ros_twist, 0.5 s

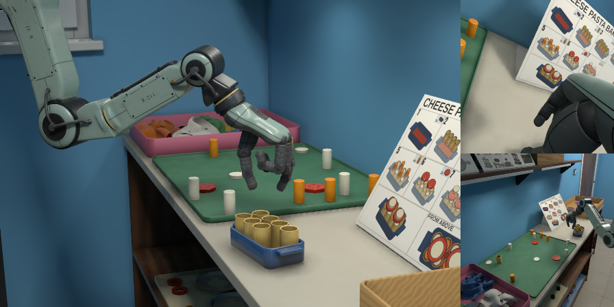R 334 -463 109, -2 1 -100, 59 -81 -2, 22, tips 20 27 149, 20 85 150, 8 52 89, -13 48 79. Base. Camera -686 -1455 501, 66 71 -23, 73 -68 -2

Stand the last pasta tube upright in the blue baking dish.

twist: {linear: {x: 0.154, y: 0.122, z: -0.001}, angular: {x: 0.00, y: -0.01, z: 0.22}}
gripper: {position: 0.022}
thumb: {thumb_x: 0.000, thumb_y: 0.000, thumb_z: 0.000}
index: {index_x: 0.000, index_y: 0.000, index_z: 0.000}
middle: {middle_x: 0.000, middle_y: 0.000, middle_z: 0.000}
ring: {ring_x: 0.000, ring_y: 0.000, ring_z: 0.000}
cmd_vel: {linear: {x: 0.000, y: 0.000}, angular: {z: 0.000}}
